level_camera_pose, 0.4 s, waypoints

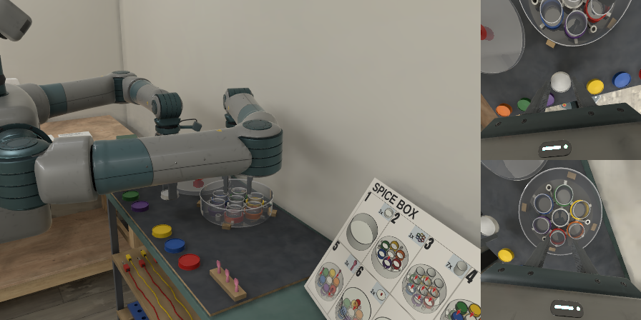R 4 537 1185, 1 100 1, 99 -1 -11, 56. L -198 562 1217, -1 100 0, 40 0 -92, 54. Base. Camera 646, 1 35 94, 100 -2 0
R501634546501600501599499489056 L450641554499600500540500408054 B500500500

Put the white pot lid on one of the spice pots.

R487638508500600500599500489068 L483637564500600500540500408042
